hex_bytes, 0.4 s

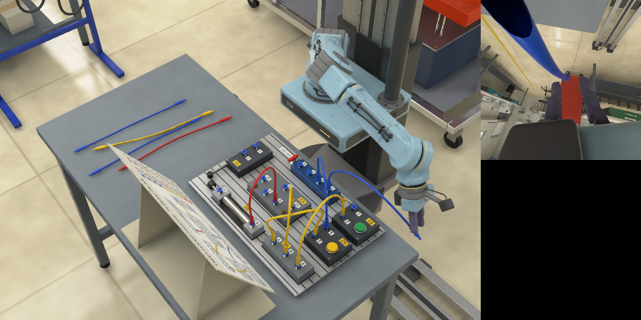R 360 1248 889, 10 89 -45, 60 30 74, 26. Base. Camera 1398, -4 74 67, 100 5 0

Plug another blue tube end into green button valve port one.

8348138738217FA816A3D800800800
